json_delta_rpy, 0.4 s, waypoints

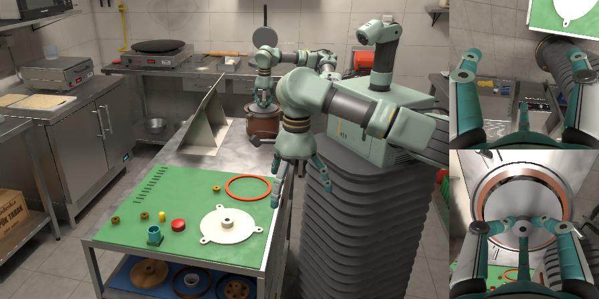R 94 -632 148, 1 -1 -100, -53 85 -1, 28, tips 0 -23 145, 18 10 145, -19 10 145. L 490 235 303, 0 0 -100, 0 -100 0, 142, tips 0 82 147, 71 -41 147, -71 -41 147. Base. Camera 905 842 779, -33 -82 -46, -92 39 -3

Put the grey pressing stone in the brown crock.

{"right": {"position": {"x": 0.7, "y": 0.6, "z": -23.1}, "rotation": {"roll": -0.1, "pitch": 0.0, "yaw": 0.0}, "grip": 0.09, "thumb": {"thumb_x": 0.0, "thumb_y": 23.0, "thumb_z": -12.0}, "index": {"index_x": -22.1, "index_y": -16.9, "index_z": -16.0}, "middle": {"middle_x": 24.1, "middle_y": -17.9, "middle_z": -17.0}}, "left": {"position": {"x": 0.0, "y": 0.1, "z": 0.2}}}
